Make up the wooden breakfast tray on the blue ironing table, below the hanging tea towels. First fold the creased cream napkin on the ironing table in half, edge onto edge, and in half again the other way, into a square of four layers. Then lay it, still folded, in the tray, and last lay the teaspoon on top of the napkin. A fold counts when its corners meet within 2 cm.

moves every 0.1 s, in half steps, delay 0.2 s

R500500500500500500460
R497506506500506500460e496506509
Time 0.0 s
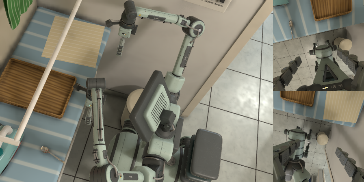C560 R537809486500600500524500597116e615777498 L507825405500600500524500597116e519781323

R494516517500514500460e492516523
R487528530500522500500e491520526
R483538539500530500500
R483542544500536500460
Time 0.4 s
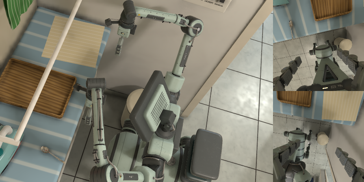C560 R536811488500600500531500595114e615779501 L507825405500600500524500597116e519781323

R483542544500536500460
R482542545500536500464
R482542545500536500500
R482542545501536502500
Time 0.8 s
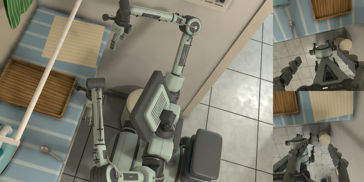C560 R532820498500600500555500583064e614782504 L507825405500600500524500597116e519781323

R482542545503536501500
R482542545502536499500
R482542545500536500500
R482542545501536502500
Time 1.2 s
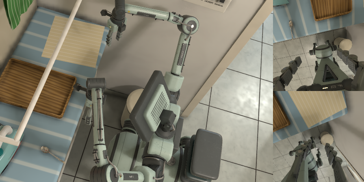C560 R528830508500600500576500565050e612784506 L507825405500600500524500597116e519781323

R483542544501536502500e487500501
R483542544500536500500
R482540545500536500500
R482542545503536501500
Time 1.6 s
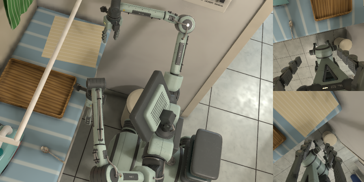C560 R524839518500600500591500541050e608785507 L507825405500600500524500597116e519781323

R482542545503536501500
R482542542501536502500
R483544539500536500500
R481546536500534500500
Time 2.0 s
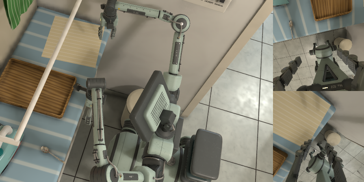C560 R520849528501600500599499514050e603786509 L507825405500600500524500597116e519781323

R479548532501534502500
R479562528501526502500
R476578527
R475576521
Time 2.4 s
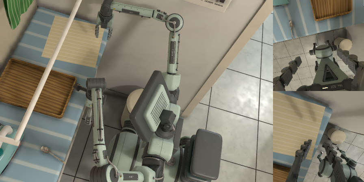C560 R515860536500600499599500488050e597788511 L507825405500600500524500597116e519781323

R481558511
R490532503501500502500
hold
R500502500
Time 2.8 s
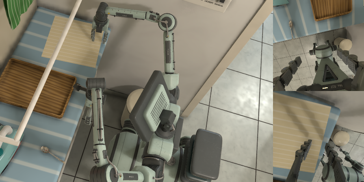C560 R511874539500600499599499485050e590793514 L506825405500600500524500597116e519781323

hold
hold
R500502500
R497506499
R497510499
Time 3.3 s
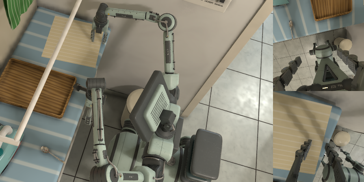C560 R511875539500600500599500485050e590793515 L507825405500600500524500597116e519781323

R500510500
R500510500
R499510498
R499510498
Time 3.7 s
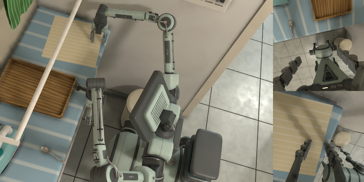C560 R511877539500600500599500485050e589794515 L507825405500600500524500597116e519781323

R499510498e494496497
R500512500
R500502500500500500500
R503500501499500498500
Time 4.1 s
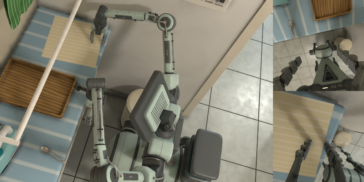C560 R510878539499600500599501485050e589794515 L507825405500600500524500597116e519781323

hold
R500502500
hold
hold
R502502499
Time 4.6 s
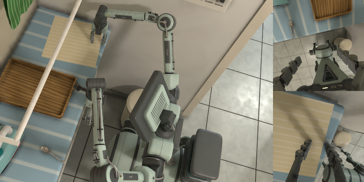C560 R510878539499600500599501485050e589794515 L507825405500600500524500597116e519781323

R508504493501502497500
R517506486501504497500
R534506474499508498500
R547506466499510498500
R547506466499510498500
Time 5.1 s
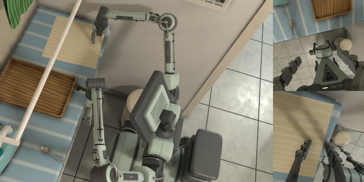C560 R513878537500600500599500483050e590793514 L507825405500600500524500597116e519781323

R538506469498508497500
R522506483498506497500
R510506494
hold
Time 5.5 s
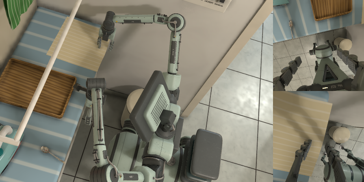C560 R521878530499600500597501477050e600790513 L507825405500600500524500597116e519781323

hold
hold
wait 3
R503506498503504505500
R502508496505510513500
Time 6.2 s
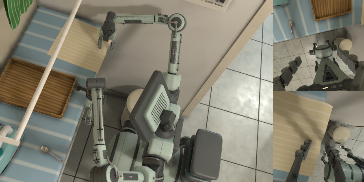C560 R522878530500600500597500476050e601790513 L507825405500600500524500597116e519781323

R503508498506512522500
R503510498509510527500
R503510498511506531500
R502512499512502533500
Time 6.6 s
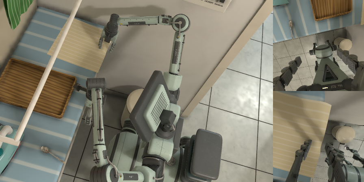C560 R522879530489599504595511470050e607790512 L507825405500600500524500597116e519781323

R500512500511500535500
R500512500510500534500e546494481
R501512502512500533500e535486476
R501510502512500533500e530490481
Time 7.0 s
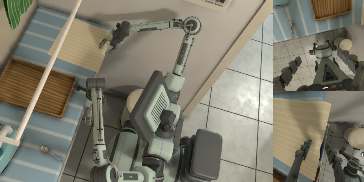C560 R522881529464593513588538470050e621790510 L507825405500600500524500597116e519781323

R500508500510500529500e524496486
R500506500510500526500e525508495
R499498498507500521500
R497482499503500514500
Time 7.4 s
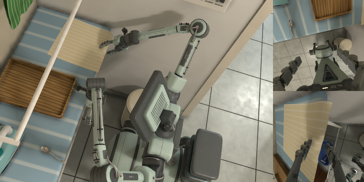C560 R523883529443580520575561475050e628788506 L507825405500600500524500597116e519781323

R496468500502500508500e525508495
R496462500e520502491
R497470502e512502493
R498486504
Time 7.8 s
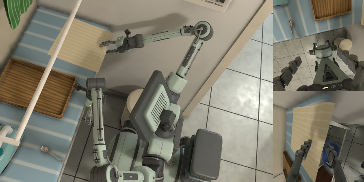C560 R522880529433571523567570477050e635792505 L507825405500600500524500597116e519781323

R498496501
hold
R500500500500500500460
R500500500500500500460
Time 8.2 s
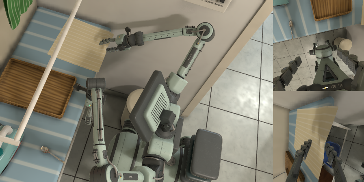C560 R522876529434571523567570477050e637792504 L507825405500600500524500597116e519781323

R500500500500500500460
hold
R500500500500500500460
R500500500500500500466
hold
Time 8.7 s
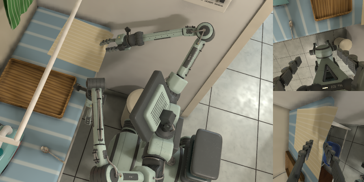C560 R522876529434571523567570477034e637792504 L507825405500600500524500597116e519781323

hold
hold
hold
hold
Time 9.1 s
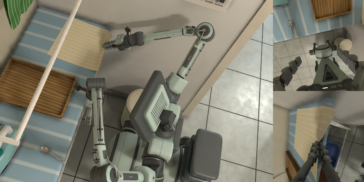C560 R522876529434571523567570477001e637792504 L507825405500600500524500597116e519781323

hold
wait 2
R497496502497500490500e497508511
R493492504494502481500e490522524
R489490504491500473500e477524532
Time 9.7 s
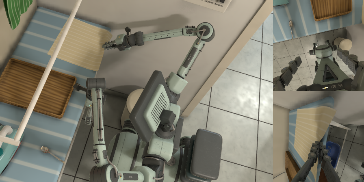C560 R522875529434571523567570477001e637792504 L507825405500600500524500597116e519781323

R484490504488500467500
R482488505487500466500
R481488506487500466500
R475488509489500465500
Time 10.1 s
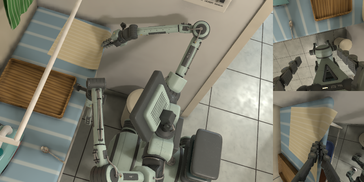C560 R519873530449584518580554473001e631796511 L507825405500600500524500597116e519781323

R467490512489500465500
R461490513487500466500
R458492515487500466500
R452494516489500469500
